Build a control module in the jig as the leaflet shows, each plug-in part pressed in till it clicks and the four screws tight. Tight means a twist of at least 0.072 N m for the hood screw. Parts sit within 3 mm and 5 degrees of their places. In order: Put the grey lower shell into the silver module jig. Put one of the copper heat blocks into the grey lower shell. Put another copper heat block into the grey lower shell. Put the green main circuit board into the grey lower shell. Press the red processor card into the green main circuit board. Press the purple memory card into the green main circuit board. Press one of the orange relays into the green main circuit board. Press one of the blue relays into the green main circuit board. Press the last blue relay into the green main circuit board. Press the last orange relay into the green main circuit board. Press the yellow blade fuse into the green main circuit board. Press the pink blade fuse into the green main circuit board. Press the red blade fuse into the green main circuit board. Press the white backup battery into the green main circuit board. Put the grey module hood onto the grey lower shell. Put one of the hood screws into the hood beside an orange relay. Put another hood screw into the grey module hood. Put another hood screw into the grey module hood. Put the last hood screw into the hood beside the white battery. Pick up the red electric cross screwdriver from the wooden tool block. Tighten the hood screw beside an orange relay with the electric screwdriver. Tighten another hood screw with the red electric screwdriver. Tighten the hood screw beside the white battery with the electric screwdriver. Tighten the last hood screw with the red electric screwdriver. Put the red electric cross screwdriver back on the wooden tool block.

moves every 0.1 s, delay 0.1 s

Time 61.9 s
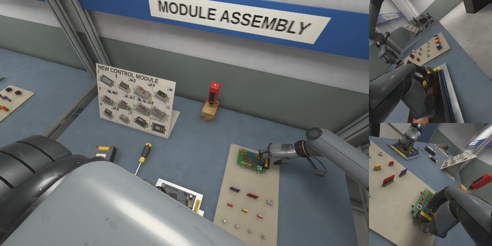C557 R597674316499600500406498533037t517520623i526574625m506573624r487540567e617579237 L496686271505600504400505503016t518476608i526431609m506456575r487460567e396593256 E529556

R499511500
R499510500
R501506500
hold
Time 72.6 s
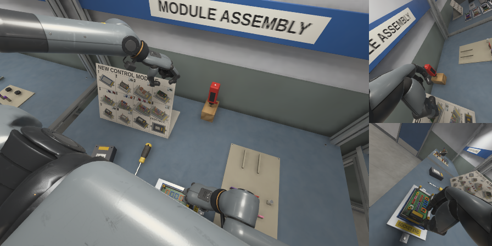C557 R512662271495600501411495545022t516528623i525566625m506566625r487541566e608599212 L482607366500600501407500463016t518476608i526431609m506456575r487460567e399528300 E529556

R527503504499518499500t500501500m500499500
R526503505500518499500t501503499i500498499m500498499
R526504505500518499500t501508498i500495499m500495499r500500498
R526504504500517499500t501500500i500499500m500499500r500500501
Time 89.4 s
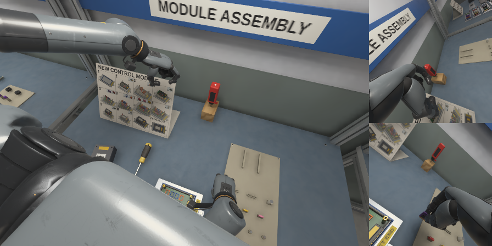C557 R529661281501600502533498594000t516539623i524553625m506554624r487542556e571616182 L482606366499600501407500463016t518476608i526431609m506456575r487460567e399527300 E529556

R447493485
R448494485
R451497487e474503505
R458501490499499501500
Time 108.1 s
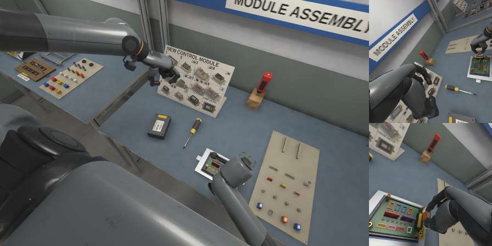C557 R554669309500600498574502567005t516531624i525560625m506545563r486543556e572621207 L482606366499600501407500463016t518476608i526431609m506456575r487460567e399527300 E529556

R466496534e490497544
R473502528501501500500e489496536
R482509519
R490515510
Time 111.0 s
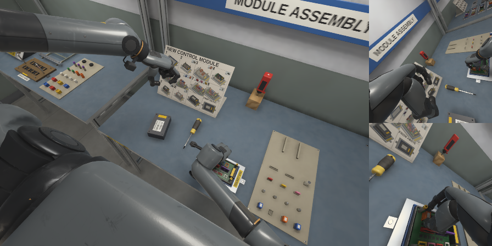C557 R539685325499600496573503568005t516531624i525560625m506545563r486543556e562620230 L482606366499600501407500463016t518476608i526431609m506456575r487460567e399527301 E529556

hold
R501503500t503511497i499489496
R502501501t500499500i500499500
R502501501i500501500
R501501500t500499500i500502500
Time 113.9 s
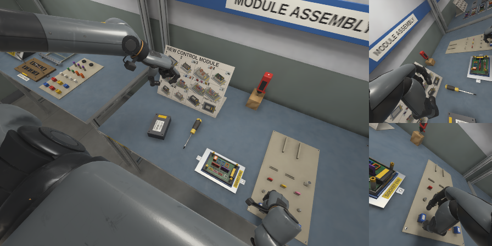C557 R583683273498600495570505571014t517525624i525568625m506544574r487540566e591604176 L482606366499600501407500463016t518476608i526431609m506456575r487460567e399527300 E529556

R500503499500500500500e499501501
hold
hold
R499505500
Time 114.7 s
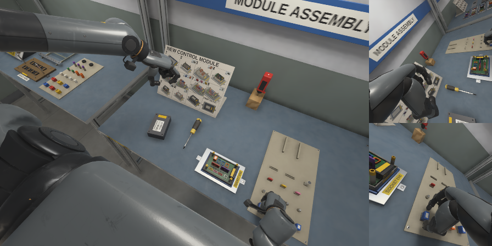C557 R583688273498600495570505572014t517525624i525568625m506544574r487540566e590606177 L482606366499600501407500463016t518476608i526431609m506456575r487460567e399527300 E529556

R500502500
R500500500
Rt500507500i499495500
hold
R500501499t500507500i499495500
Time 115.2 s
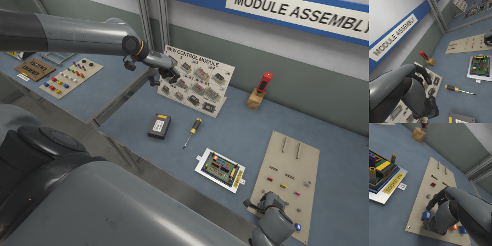C557 R583689274498600495570505572011t517528624i525566625m506544574r487540566e589606178 L482606366499600501407500463016t518476608i526431609m506456575r487460567e399527300 E529556

Rt500506500i499494500
Rt501505499i500496499
Rt501512496i499488496m500500498r500500498
Rt502519493i498482492m500500497r500500497
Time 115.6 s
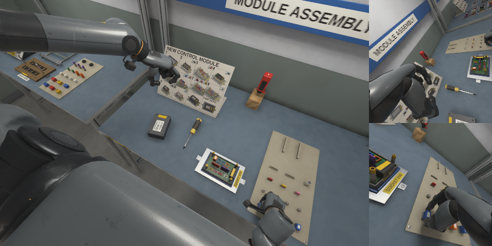C557 R583690273498600495570505572005t517531624i525563626m506544574r487540566e589606178 L482606366499600501407500463016t518476608i526431609m506456575r487460567e399527300 E529556

Rt502521492i498480491
Rt503522492i498479491m500500497r500500497
R501500500t505521493m500500497r500500497
Ri498480492m500500497
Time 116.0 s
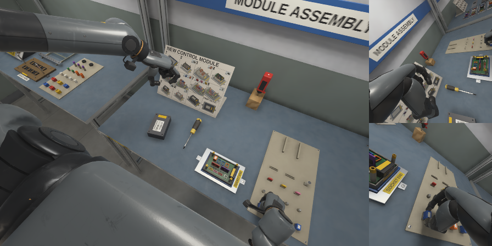C557 R583690273498600495570505572003t515533623i525562624m506544571r487540563e589606177 L482606366499600501407500463016t518476608i526431609m506456575r487460567e399527300 E529556

Rm500500497r500500497
hold
Rm500500497r500501497
hold
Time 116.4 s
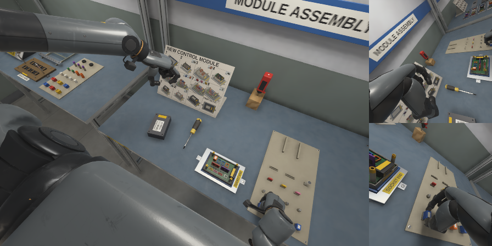C557 R583690273498600495570505572004t515533623i525562624m506544567r487540559e589606178 L482606366499600501407500463016t518476608i526431609m506456575r487460567e399527300 E529556

R500494500m500500497r500501498
R500482500
R498470503
R495463507t506521493m500501499r500501499e506496500
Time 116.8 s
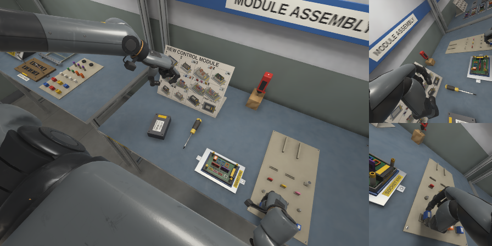C557 R583686273498600495570505572003t515533623i525562625m506544564r487542557e590605176 L482606366499600501407500463016t518476608i526431609m506456575r487460567e399527300 E529556

R486467517500501499500e501506512
R473479531500502499500e491520528
R465489541e483528540
R465493543500501500500e480526544
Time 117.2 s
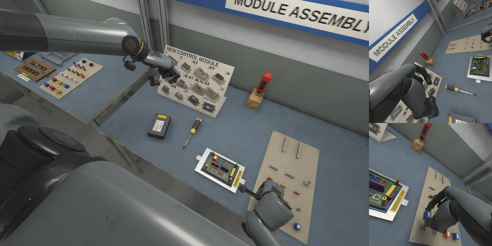C557 R576673281499600496571504571004t515533623i525562625m506545563r486543556e589608182 L482606366499600501407500463016t518476608i526431609m506456575r487460567e399527301 E529556

R466493543500502500500e479521545
R466492542e479517547
R466493542501501499500e478514547
R467494542501502499500e476510546
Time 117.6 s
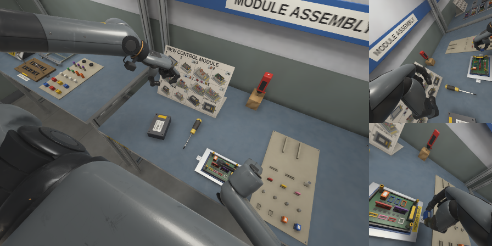C557 R559670302499600496572504569004t515533623i525562625m506545563r486543556e580618202 L482606366499600501407500463016t518476608i526431609m506456575r487460567e399527300 E529556

R468495540501502500500e476505544
R470499536e479501539
R478506528501501500500
R488514516t507521493i498479492
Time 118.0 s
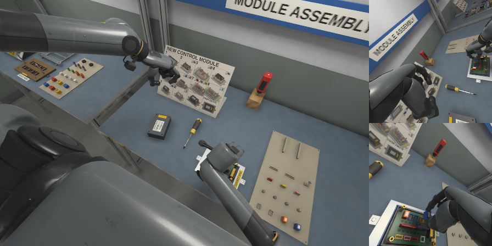C557 R547669317500600496574503567004t515533623i525562625m506545563r486543556e570621221 L482606366499600501407500463016t518476608i526431609m506456575r487460567e399527300 E529556

R495519506
R499521500
R500520499
R500518499
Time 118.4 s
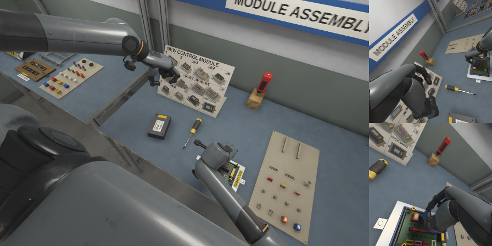C557 R543677321500600497575502567004t516533624i525562625m506545563r486543556e566620226 L482606366499600501407500463016t518476608i526431609m506456575r487460567e399527300 E529556

R500512500
R500505500
hold
hold
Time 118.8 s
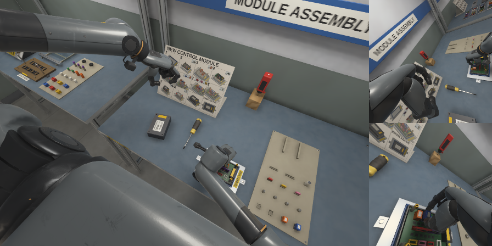C557 R543681321500600497574502567004t516533624i525562625m506545563r486543556e565620225 L482606366499600501407500463016t518476608i526431609m506456575r487460567e399527300 E529556

hold
hold
R501503500500499500500
R501506500499498499500
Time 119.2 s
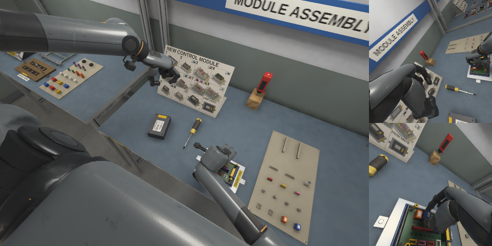C557 R543681321500600497574502567004t516533624i525562625m506545563r486543556e565621226 L482606366499600501407500463016t518476608i526431609m506456575r487460567e399527300 E529556

R501504499499498499500
hold
hold
R500500500
hold
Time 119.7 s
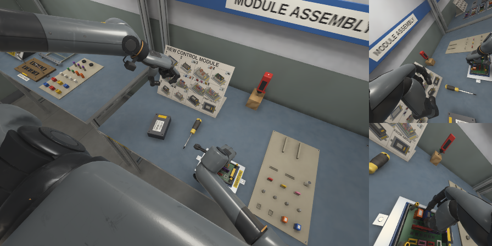C557 R543683321500600496573502568004t516533624i525562625m506545563r486543556e566620226 L482606366499600501407500463016t518476608i526431609m506456575r487460567e399527300 E529556

R500502500
R500504500
R500506500
R500507500
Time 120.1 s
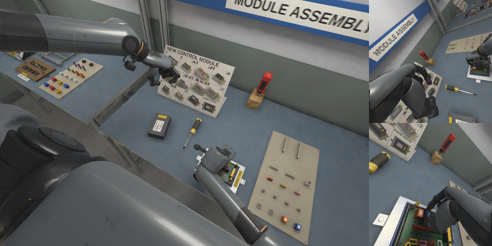C557 R543683321501600496573502568004t516533624i525562625m506545563r486543556e565620226 L482606366499600501407500463016t518476608i526431609m506456575r487460567e399527300 E529556

R500508500
R500509500
hold
hold
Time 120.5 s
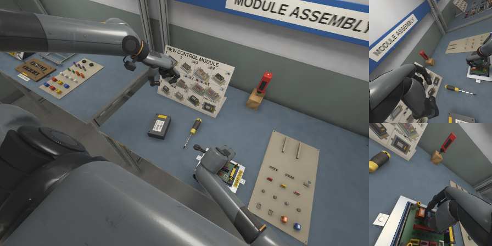C557 R543685322501600497573502568004t516533624i525562625m506545563r486543556e565620227 L482606366499600501407500463016t518476608i526431609m506456575r487460567e399527301 E529556

hold
R501504501t504511497i499489496
R502502501t501500500i500499500
Rt500499500i500501500
R501502501t500499500i500502500
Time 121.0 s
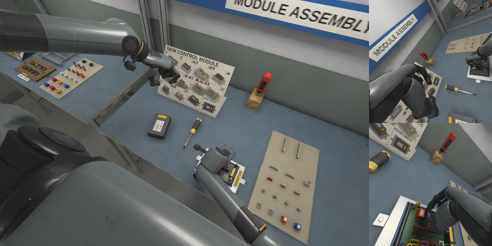C557 R543685322500600497573502568005t516531624i525562625m506545563r486543556e565620227 L482606366499600501407500463016t518476608i526431609m506456575r487460567e399527301 E529556

Rt500499500i500503500
hold
Ri500501500
R501499500t501500499i500499500
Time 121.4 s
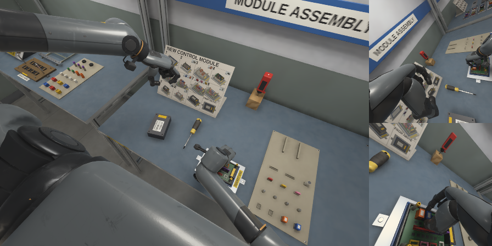C557 R544685322500600496573502568009t515529624i525564625m506545563r486543556e565620227 L482606366499600501407500463016t518476608i526431609m506456575r487460567e399527300 E529556

R501491500e505499500
R501481500t501501499
R503470498t501501500
R507465493t501500500m500499504r500499504
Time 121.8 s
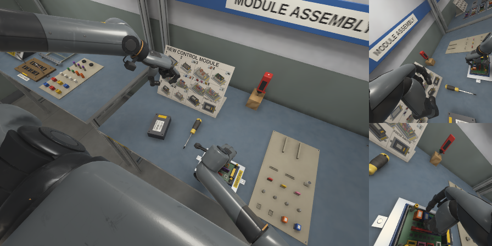C557 R544681322500600496573502568009t516529623i525564625m506545563r486543556e566620226 L482606366499600501407500463016t518476608i526431609m506456575r487460567e399527300 E529556

R518476482m500499507r500498506
R529491471m500499509r500498508e522500469
R535500466m500500506e526497463
R538502465500499500500t500497501i500503500m500500504r500500504
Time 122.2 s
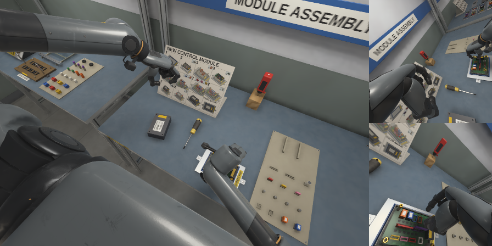C557 R552671314500600497573502568008t517529623i525564625m506543570r487541562e573620217 L482606366500600501407500463016t518476608i526431609m506456575r487460567e399527300 E529556

R538503463t500495501i500505500m500500502
R538504462499499501500t500496500m500500502r500500502
R538504463e523483459
R539504464e523480461
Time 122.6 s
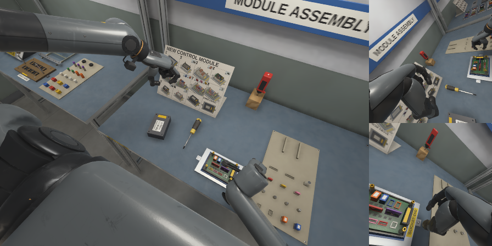C557 R566672301500600497572502569012t516526624i525567625m506543574r487540566e583617199 L482606366499600501407500463016t518476608i526431609m506456575r487460567e399527300 E529556

R538503465e519477463
R538502464e517474463
R537503465500499500500e516473466
R537504466e515472469
